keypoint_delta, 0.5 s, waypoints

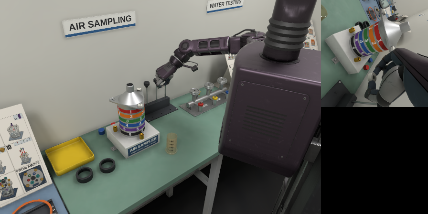R 10 511 959, -27 94 22, -72 -4 -69, 6, tips 14 25 90, 15 50 92, 6 37 54, -8 36 48, -18 35 43. Base. Camera 1487, 1 54 84, 100 -1 0

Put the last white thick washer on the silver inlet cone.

R440425434477499474495500471t500501500i500497499m500500500r500500500l501500501 B500500500
